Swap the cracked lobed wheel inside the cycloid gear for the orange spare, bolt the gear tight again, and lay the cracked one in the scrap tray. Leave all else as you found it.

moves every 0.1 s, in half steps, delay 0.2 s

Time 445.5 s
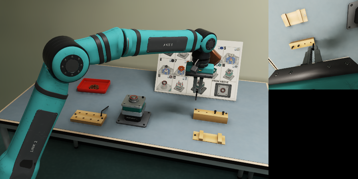C530 R565651514500600500403500525009

R369482479
R366484480
R370486482
R373486483
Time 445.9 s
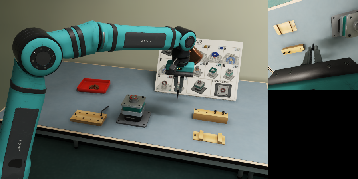C530 R543649511500600500403500525009

R384488488
R393490493
R402494497
R408496499
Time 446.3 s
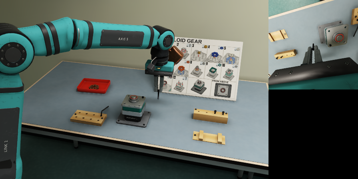C530 R522647508500600500403500525009

R411496501
R412498504
R413500502
R415500503
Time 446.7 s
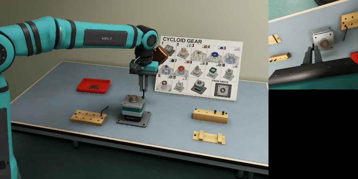C530 R507647508500600500403500525009

R422502502
R430506503
R449514501
R466520502
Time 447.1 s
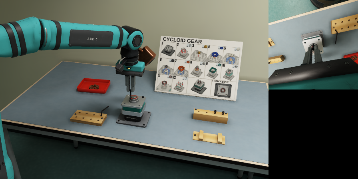C530 R493647509500600500403500525009

R482522501
R491518500
R496512498
R498506499
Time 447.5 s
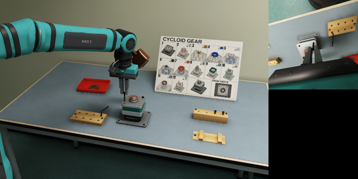C530 R488651510500600500403500525009

hold
R498500499
hold
hold
